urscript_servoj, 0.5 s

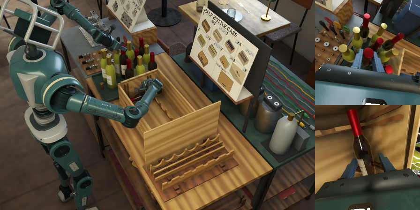R joints 61 39 -75 75 -76 57 -152, 541 -122 93, 7 64 -77, 9 76 64, 64. L joints 110 29 -114 110 55 -72 -81, 551 113 268, 69 10 -71, 13 -99 0, 26. Torso joints 510. Base. Camera -251 -1348 1483, 41 57 -72, 81 -59 0
servoj([1.0634, 0.6814, -1.3025, 1.3176, -1.3225, 1.0022, -2.6466]) # right
rq_move(108) # right
servoj([1.9115, 0.5095, -1.9931, 1.9257, 0.9541, -1.2585, -1.4193]) # left
rq_move(194) # left
set_torso([0.510])
set_base([0.000, 0.000, 0.0000])

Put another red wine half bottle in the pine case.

servoj([1.3062, 0.7413, -1.2489, 1.4850, -1.2756, 1.2050, -2.2985]) # right
rq_move(69) # right
servoj([2.1453, 0.5755, -1.8369, 1.9088, 1.2304, -1.3664, -1.5590]) # left
rq_move(217) # left
